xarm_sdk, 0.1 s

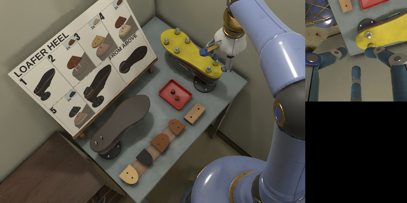R 390 -239 238, 0 1 -100, 67 -74 0, 36, tips 0 -26 146, 22 13 147, -22 13 147. Base. Camera 206 227 1008, 30 -26 -92, -74 -68 -5
arm.set_servo_cartesian([390.2, -239.5, 237.9, -179.9, -0.4, 42.4])
arm.set_gripper_position(215)
arm.move_thumb(0.0, -26.1, 146.4)
arm.move_index(22.4, 13.0, 146.6)
arm.move_middle(-22.4, 13.2, 146.7)
base.move(0.0, 0.0, 0.0)

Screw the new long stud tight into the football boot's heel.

arm.set_servo_cartesian([370.9, -221.7, 250.3, -179.7, 0.0, 42.5])
arm.move_thumb(0.0, -26.8, 146.0)
arm.move_index(22.4, 13.1, 146.5)
arm.move_middle(-22.7, 13.5, 146.6)
